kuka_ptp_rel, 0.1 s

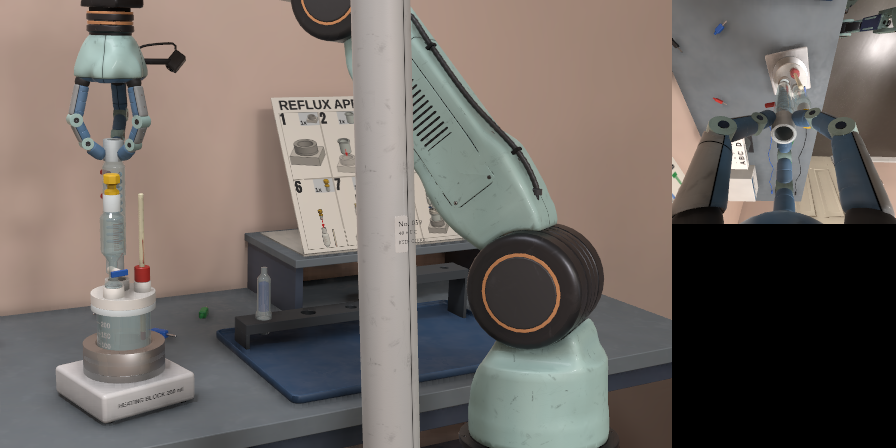R joints -35 28 54 -4 92 -118, 472 314 1224, 0 0 -100, -89 46 0, 21, tips 0 -19 145, 16 9 145, -15 9 145. Torso joints 289. Base. Camera -776 640 1403, 86 -46 -21, -46 -89 3

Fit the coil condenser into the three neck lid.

GRIP(5.9)
